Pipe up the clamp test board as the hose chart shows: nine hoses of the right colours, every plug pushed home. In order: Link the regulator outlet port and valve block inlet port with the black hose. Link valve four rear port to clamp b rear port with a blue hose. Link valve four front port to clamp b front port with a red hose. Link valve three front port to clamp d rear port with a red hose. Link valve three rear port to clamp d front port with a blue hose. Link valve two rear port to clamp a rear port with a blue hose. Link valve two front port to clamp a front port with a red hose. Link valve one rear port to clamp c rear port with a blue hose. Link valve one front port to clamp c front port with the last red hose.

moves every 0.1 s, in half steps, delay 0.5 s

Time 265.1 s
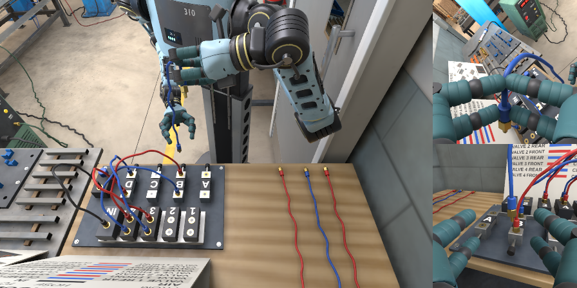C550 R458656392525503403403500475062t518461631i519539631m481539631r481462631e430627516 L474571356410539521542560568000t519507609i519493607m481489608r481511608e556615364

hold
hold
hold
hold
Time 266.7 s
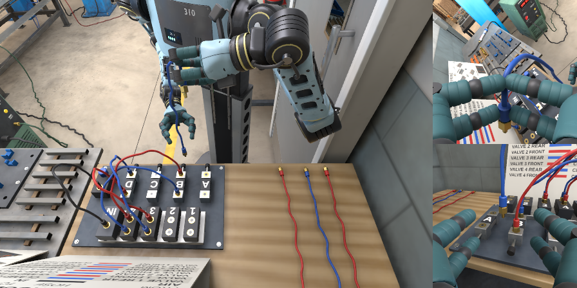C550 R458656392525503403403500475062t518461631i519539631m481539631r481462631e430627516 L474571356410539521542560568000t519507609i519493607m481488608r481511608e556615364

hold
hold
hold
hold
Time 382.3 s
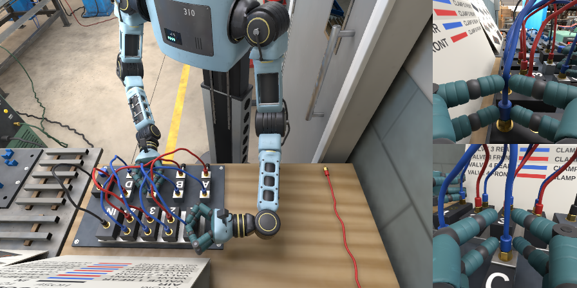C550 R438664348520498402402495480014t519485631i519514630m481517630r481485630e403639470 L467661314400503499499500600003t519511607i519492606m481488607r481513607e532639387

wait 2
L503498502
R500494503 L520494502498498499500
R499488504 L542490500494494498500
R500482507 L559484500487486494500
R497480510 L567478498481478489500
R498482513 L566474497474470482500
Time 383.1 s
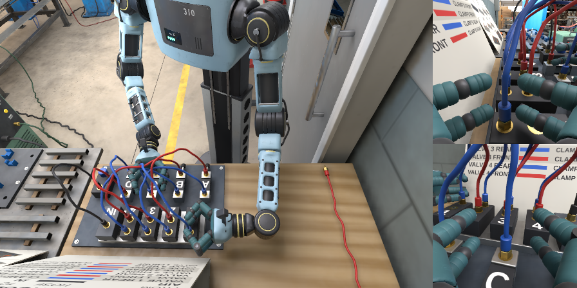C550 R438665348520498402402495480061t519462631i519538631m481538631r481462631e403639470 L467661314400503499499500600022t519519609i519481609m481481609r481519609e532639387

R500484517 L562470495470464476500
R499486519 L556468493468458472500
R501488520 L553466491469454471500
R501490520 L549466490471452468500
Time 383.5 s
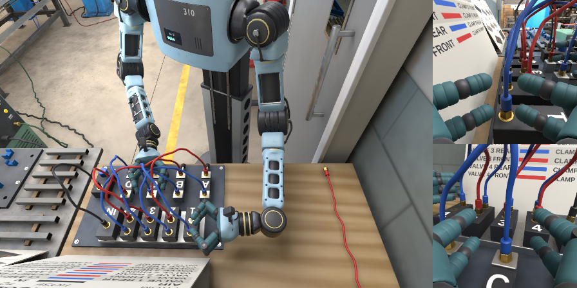C550 R438663348520498402402495480061t519462631i519538631m481538631r481462631e403639471 L472660313400504496496503600022t519519609i519481609m481481609r481519609e535639390

R501492520 L547466489474452467500
R502494521 L544466487478452465500e498498562
R502496521 L544466487483454466500e489498554
R503496520 L541466487487454466500
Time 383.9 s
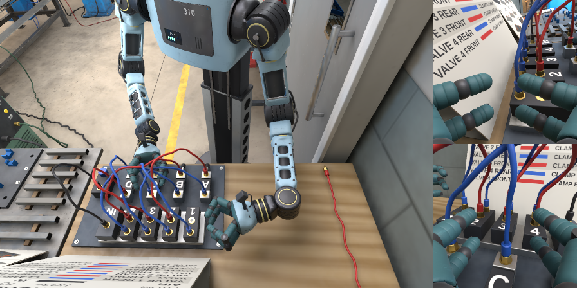C550 R437660351520498402402495480061t519462631i519538631m481538631r481462631e403639474 L484655312404515475478521595022t519519609i519481609m481481609r481519609e541641402

R503498520 L539468486490456469500
R505496518 L539470486495458469500
R506498519500498500500 L539470486496458470500
R506500519 L541470487501458471500
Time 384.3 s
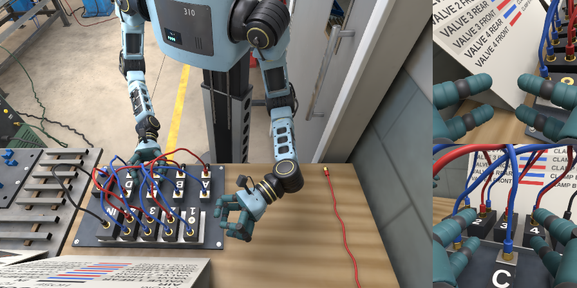C550 R438659354520498402402495480061t519462631i519538631m481538631r481462631e403639478 L492650309420527447460541582022t519519609i519481609m481481609r481519609e543640414

R505500521 L542468486504456471500
R508498520 L545468485508454471500
R509498521 L548466485510452473500
R511500522500498500500 L552466485513450475500
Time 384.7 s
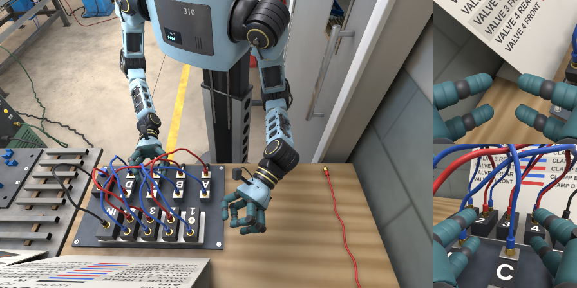C550 R438658357520498402402495480061t519462631i519538631m481538631r481462631e404639481 L500645306442536427450555567022t519519609i519481609m481481609r481519609e540641420

R511500522 L556464486516448477500
R513502524 L562462488518446481500e454500433
R514502525500498500500 L566460490520444482500e471498420
R517502524 L573458490522442486500e476494409
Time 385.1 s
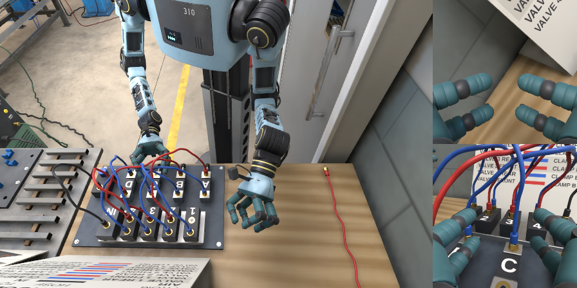C550 R439658360521498402402495479061t519462631i519538631m481538631r481462631e403638483 L507640303469545416445564554022t519519609i519481609m481481609r481519609e529642420

R522502525500498500500 L577458491524440490500
R523504526500496500500 L582458494523438495500
R525504527 L584458498523436499500e458468397
R526504528500496500500 L585458504521436505500
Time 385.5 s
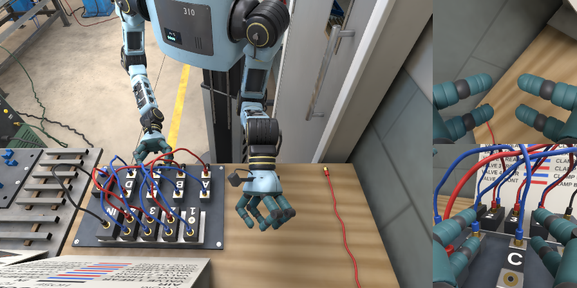C550 R441659364522498402402495479061t519462631i519538631m481538631r481462631e404638486 L518634300500554416440568543022t519519609i519481609m481481609r481519609e518642413

R529504528500496500500 L587460508519436511500
R535506527500496500500 L593462514517438514500
R538506527500496500500 L597466519512438518500e492450411
R542506527501494498500 L599470526508438520500e475442421
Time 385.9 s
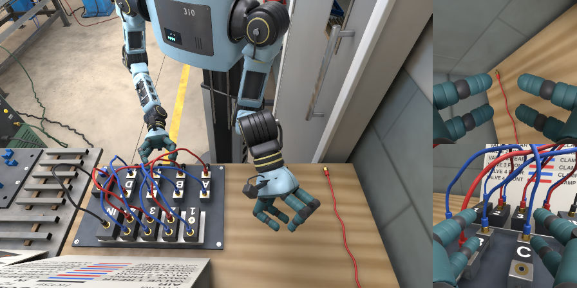C550 R444659368523499403403495477061t519462631i519538631m481538631r481462631e404638489 L532627298531562428432567529022t519519609i519481609m481481609r481519609e514641397

R545506527501494498500 L601476534504440525500e460432425
R549508527501492498500 L598486545500444527500e457428433
R556508528500492500500 L597496556496448529500e468432438
R563508525500490500500 L595512570494454533500e484444450
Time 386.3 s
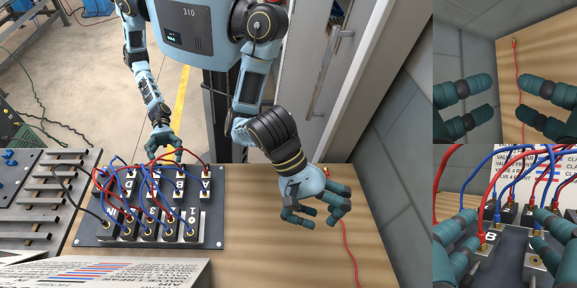C550 R449660372525499403403495475061t519462631i519538631m481538631r481462631e405637492 L547621300551571451422562509022t519519609i519481609m481481609r481519609e509634381

R570508522500490500500 L592528582492462536500e503458458
R572506519503490500500 L579548593492472539500e507462466
R572506519503488500500 L564566599493484541500e511470471
R570504515503488500500 L546582601498498540500e510470473
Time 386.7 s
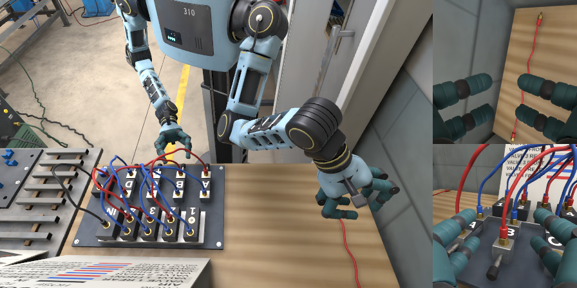C550 R457661376528499404404496472061t519462631i519538631m481538631r481462631e407637493 L565617305554580472416550481022t519519609i519481609m481481609r481519609e504624368

R564504513501488498500 L531592602502508538500e514470473
R557502509501488498500 L514600598509518533500e515474476
R553502505503488500500 L505604594512524531500e518478478
R547500503503488500500 L493608590516530526500e519500494
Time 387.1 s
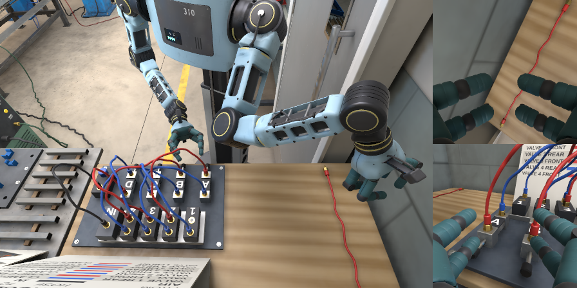C550 R468663380533500406406496467061t519462631i519538631m481538631r481462631e411638493 L581621318542588480415532459022t519519609i519481609m481481609r481519609e503616360

R542500503503488500500 L486608586519534521500
R538498502503488500500 L481610582521538515500
R532498503503488500500 L477610577524538512500
R525496503501488498500 L477604567521536508500
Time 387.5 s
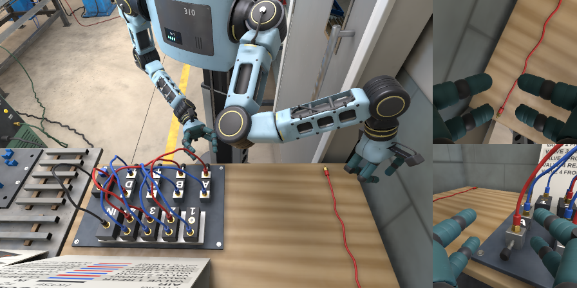C550 R480664382539501408408497461061t519462631i519538631m481538631r481462631e415639491 L588636335521596480409512460022t519519609i519481609m481481609r481519609e505611356

R518496503501488498500 L478596555518532505500
R509494501501488498500 L483582542513524502500
R503494500503488500500 L486566530509516501500
L491540516
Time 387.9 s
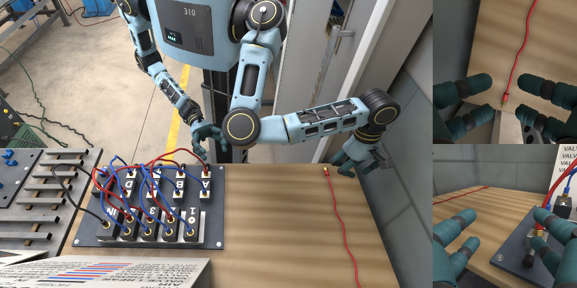C550 R488664382545502411411498454061t519462631i519538631m481538631r481462631e417640489 L586655350505599487402502479022t519519609i519481609m481481609r481519609e508613357

hold
L498504503
hold
hold
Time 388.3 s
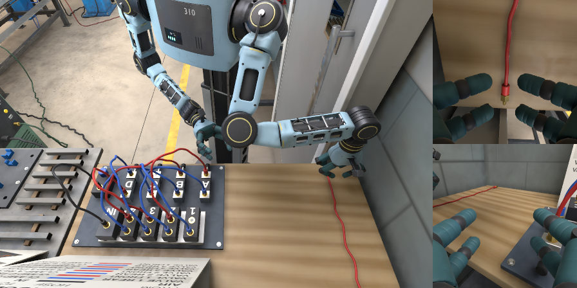C550 R492664382551503414414499449061t519462631i519538631m481538631r481462631e416641486 L582673360500600498400500499022t519519609i519481609m481481609r481519609e506621364

hold
hold
L502498501
hold
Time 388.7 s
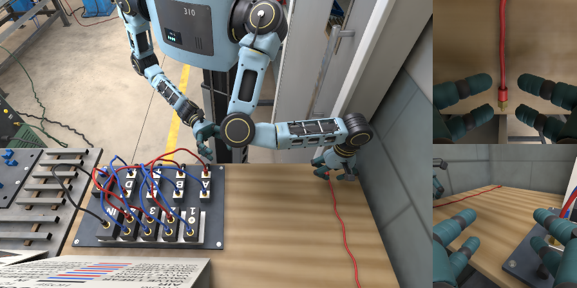C550 R492663382554504416416500446061t519462631i519538631m481538631r481462631e414641484 L581678362500600500400500503022t519519609i519481609m481481609r481519609e505623366

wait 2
L499510504
L500520507
L500530510
L501534508
L501534508
L501532506
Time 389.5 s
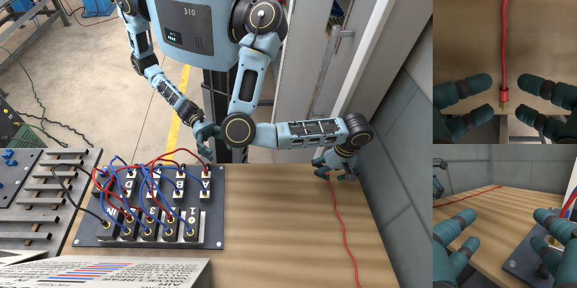C550 R492663382554504416416500446061t519462631i519538631m481538631r481462631e414641484 L582678362500600500400500502022t519519609i519481609m481481609r481519609e506623366

L499526504
L499522504
hold
hold
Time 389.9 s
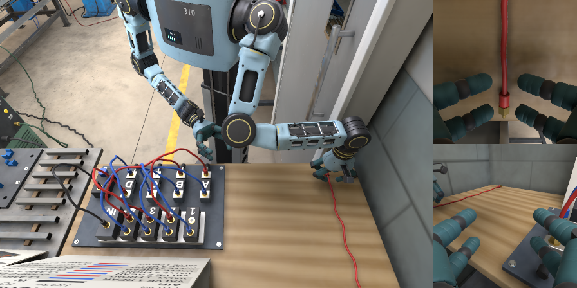C550 R492663382554504416416500446061t519462631i519538631m481538631r481462631e414641484 L582682363499600500400499503022t519519609i519481609m481481609r481519609e506624367

R500500503 Lt500501501r500501501
L499508502m500499501
hold
Li500499502m500499502
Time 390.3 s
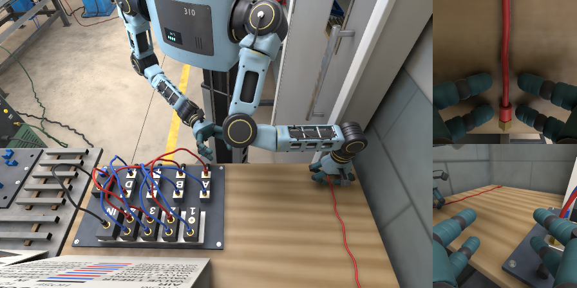C550 R492663382554504416416500446061t519462631i519538631m481538631r481462631e414641484 L582687363500600500400500502021t519519609i519481609m481481609r481519609e507625368

Lt500496501i500504501m500504501r500496501
hold
Lt500496501i500504501m500504501r500496501
Lt500496501i500504501m500504501r500496501
Lt500496501i500504501m500504501r500496501
Lt500496501i500504501m500502501r500496501
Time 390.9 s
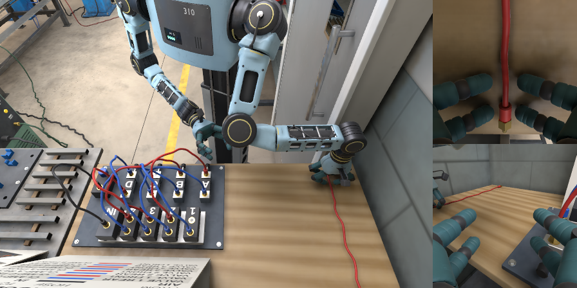C550 R491663382554503416416500446061t519462631i519538631m481538631r481462631e414641484 L582687363500600500400500502021t519518608i519481608m481481608r481518608e507625368

Lt500496501i500504501m500499501r500501501
Lt500495500i500504500
Lt500495500i500505500
Lt500499500i500502500
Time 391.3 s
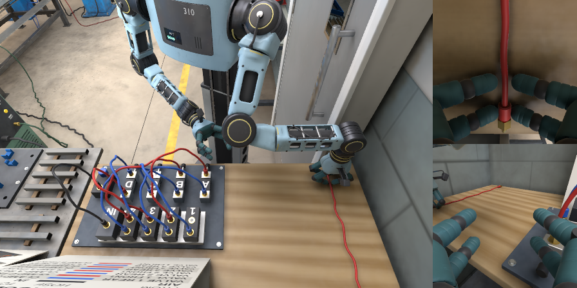C550 R491663382554503416416500446061t519462631i519538631m481538631r481462631e414641484 L582687363500600500400500502011t519513608i519486608m481486608r481514608e507625368

Lt500498498i500505497m500505497r500495497
Lt500494495i500509493m500510494r500490494
Lt500492494i500512491m500513491r500487491
Lr500488492
Lm500511493
hold
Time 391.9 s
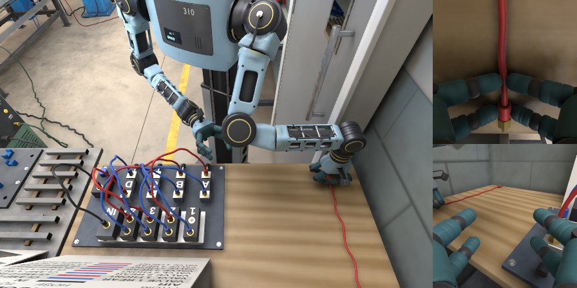C550 R491663382554503416416500446061t519462631i519538631m481538631r481462631e414641484 L582687363500600500400500502002t519508609i519490609m481486609r481513609e506625368

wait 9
L501486496
L499464487
L502436470496500499500
L501418454491498499500
L503404433483496500500
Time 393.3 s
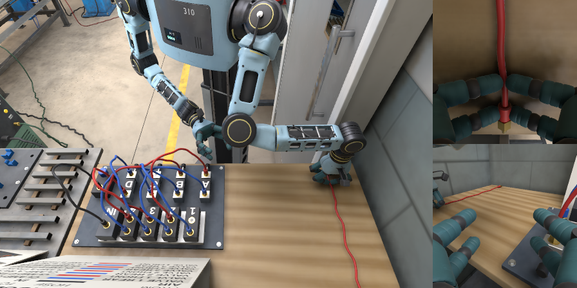C550 R491663382554503416416500446061t519462631i519538631m481538631r481462631e414641484 L582687363500600500400500502001t519508608i519491608m481488607r481511607e507625368

L507394417477494498500
L513388406469494495500
L516386404463494493500m500511492
L520386406456494489500
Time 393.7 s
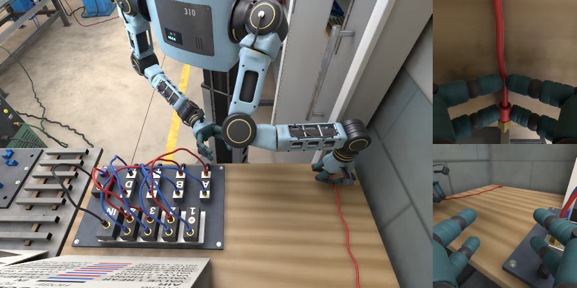C550 R492663382554504416416500446061t519462631i519538631m481538631r481462631e414641484 L582681360500600499400500502001t519508608i519491608m481488608r481511608e506624367

L520388409454496485500
L522388413452496478500
L522390417452496474500
L521392422451496468500
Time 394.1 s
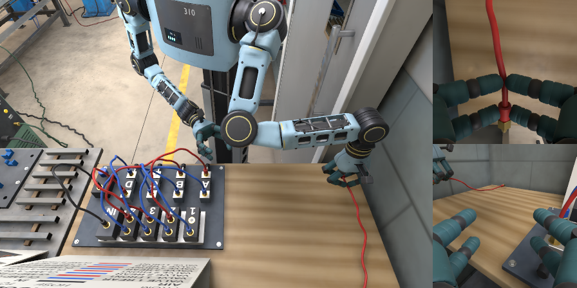C550 R492663382554504416416500446061t519462631i519538631m481538631r481462631e414641484 L584663345502599485400502499001t519508608i519491608m481488608r481511608e507617360

L520394426451498465500
L518398432452498461500
L517402438454500460500
L514408446458500458500
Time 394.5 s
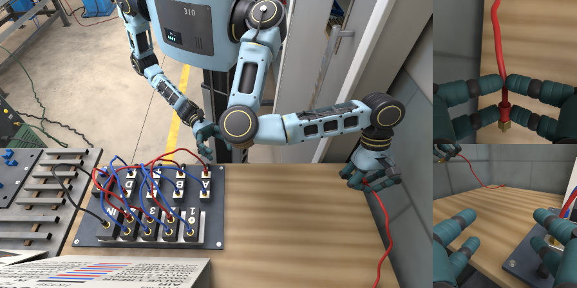C550 R492663382554503416416500446061t519462631i519538631m481538631r481462631e414641484 L588644329512591461401511495001t519508608i519491608m481488608r481511608e506609354

L512414452461500458500
L507422459464500457500
L505426465466500459500
L500428468466502459500
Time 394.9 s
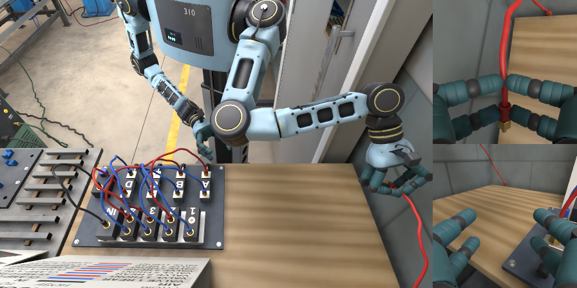C550 R492663382554504416416500446061t519462631i519538631m481538631r481462631e414641484 L591629317527576441404526490000t519507608i519491608m481488608r481511608e502605353

L499428470467504457500
L496430475465506456500
L491430479466508454500
L484432484465512456500e506550536
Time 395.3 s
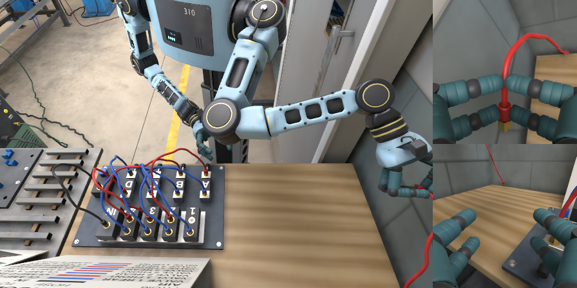C550 R492663382554504416416500446061t519462631i519538631m481538631r481462631e414641484 L594613308542553426412545482000t519507608i519491608m481488608r481511608e498605356

L478432489465516456500e515554538
L471434496463522459500
L463436503463526462500
L456442513465532466500
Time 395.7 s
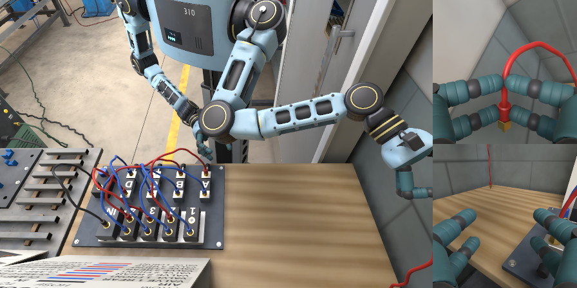C550 R492663382554504416416500446061t519462631i519538631m481538631r481462631e414641484 L594599301551523417427562473000t519507608i519491608m481488608r481511608e495610360

L448448522469538471500
L440456529472544478500
L434462534477548484500e532534530
L430468541481550489500e530526524
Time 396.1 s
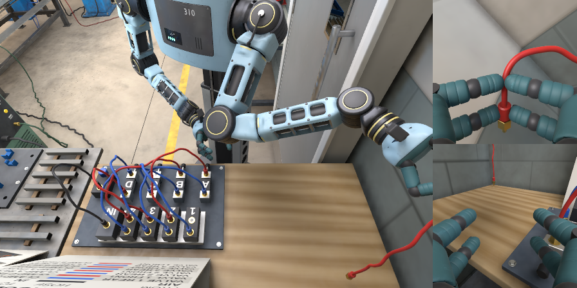C550 R492663382554504416416500446061t519462631i519538631m481538631r481462631e414641485 L590587298544494411440573466000t519507608i519491608m481488608r481511608e497619366

L426474543486552492500e531522519
L425478547492554494500e533522519
L423482551495556497500e536518515
L423486553500558497500e537516514
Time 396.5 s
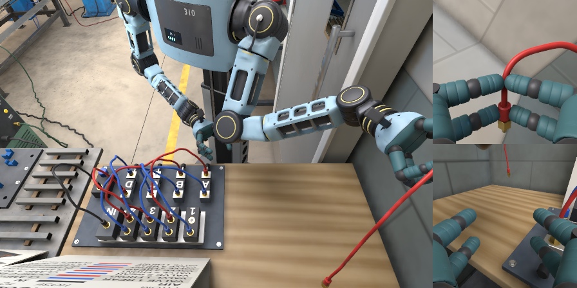C550 R492663382554504416416500446061t519462631i519538631m481538631r481462631e414641485 L581579301522473406444576465000t519507608i519492608m481488608r481511608e503628373

L421490552502558497500e536514511
L420494554505560496500e537512509
L420496554508560496500e537512507
L419498556511560495500
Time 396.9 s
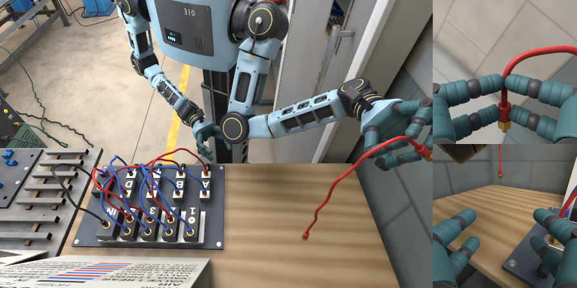C550 R492663382554504416416500446061t519462631i519538631m481538631r481462631e414641484 L567574308493466406439576477000t519507608i519492608m481488608r481511608e508632377

L419500556512560494500e546516518
L416502556513560492500e561522535
L418502557514560490500e573524549
L419504556515558489500e580522557
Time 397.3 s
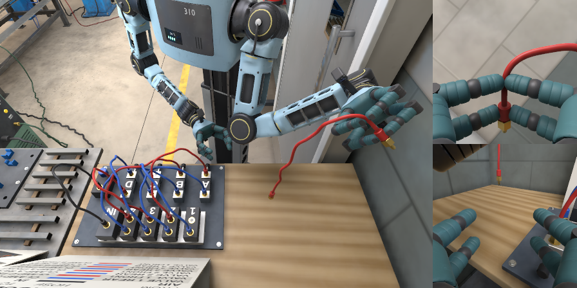C550 R492663382554504416416500446061t519462631i519538631m481538631r481462631e414641484 L553573316462468413436577500000t519507608i519492608m481488608r481511608e513634379

L423504553514554488500e574514548
L425506550513552485500e573508542
L429506548513548485500e564500528
L438506542512542486500e550496516
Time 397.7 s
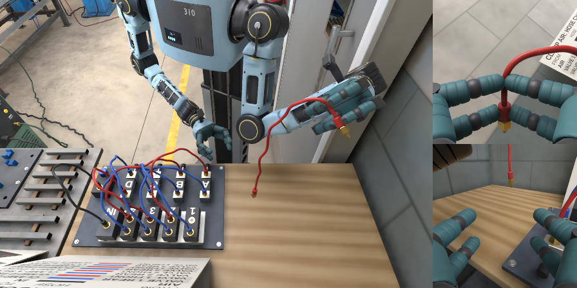C550 R492663382554504416416500446061t519462631i519538631m481538631r481462631e414641484 L539573326434476429443578526000t519507608i519492608m481488608r481511608e520637382

L449504535508536489500e545494512
L454504531507532490500e547494513
L456504530505530489500e540492509
L456504530506530487500
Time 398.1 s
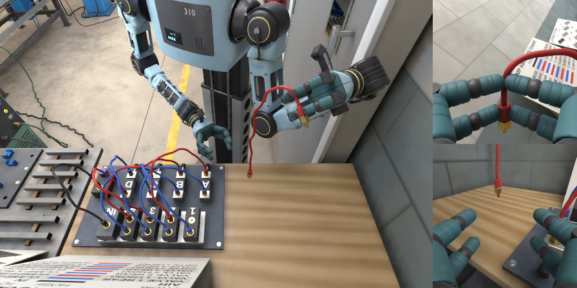C550 R492663382554504416416500446061t519462631i519538631m481538631r481462631e414641484 L525574334414487451461579548000t519507608i519492607m481488608r481511608e532640391

L459504530506528487500
L469502522504520491500
hold
hold
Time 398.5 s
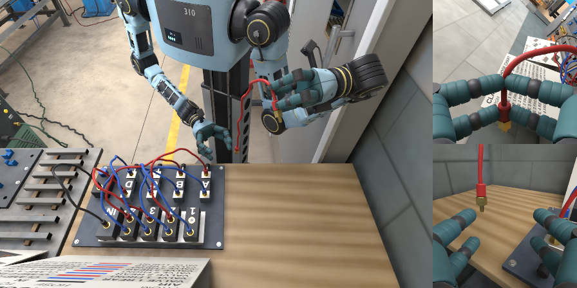C550 R492663382554504416416500446061t519462631i519538631m481538631r481462631e414641484 L517575340406494467475578557000t519507608i519492607m481488608r481511608e541639394

hold
hold
hold
hold
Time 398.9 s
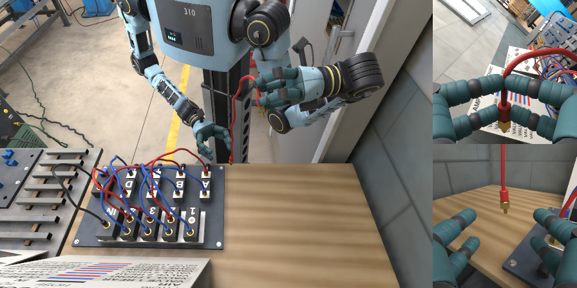C550 R492663382554504416416500446061t519462631i519538631m481538631r481462631e414641484 L510576345401502483491577563000t519507608i519492607m481488608r481511608e545638393

L496500502
hold
hold
hold
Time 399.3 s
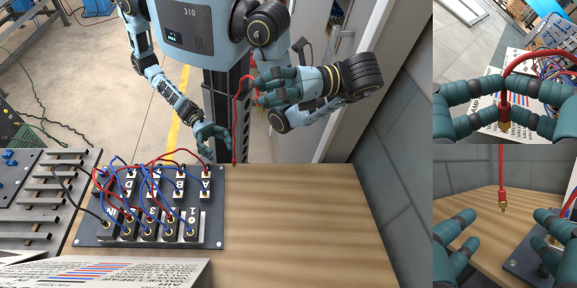C550 R492663382554504416416500446061t519462631i519538631m481538631r481462631e414641484 L510576345401503484492577563000t519507608i519492607m481488608r481511608e545638393

L499498504
hold
hold
hold
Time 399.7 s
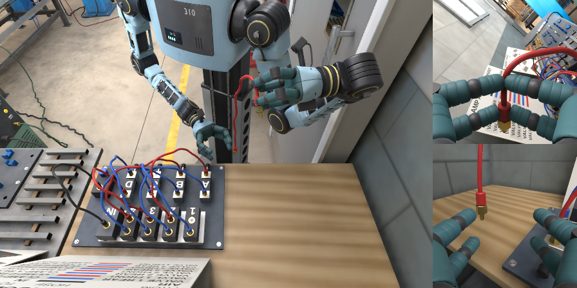C550 R492663382554504416416500446061t519462631i519538631m481538631r481462631e414641484 L510577345401503484492577563000t519507608i519492607m481488608r481511608e545638393

hold
hold
hold
hold
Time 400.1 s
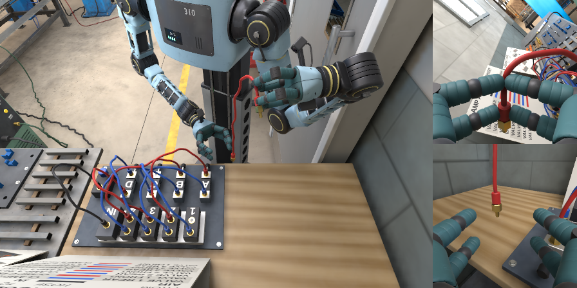C550 R492663382554504416416500446061t519462631i519538631m481538631r481462631e414641484 L510577345401503484492577563000t519507608i519492607m481488608r481511608e545638393

hold
hold
hold
hold
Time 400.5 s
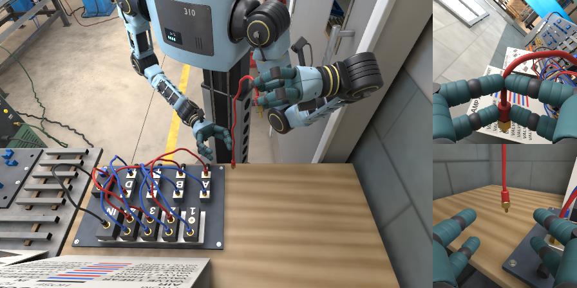C550 R492663382554504416416500446061t519462631i519538631m481538631r481462631e414641484 L510577345401503484492577563000t519507608i519492607m481488608r481511608e545638393

hold
hold
hold
hold
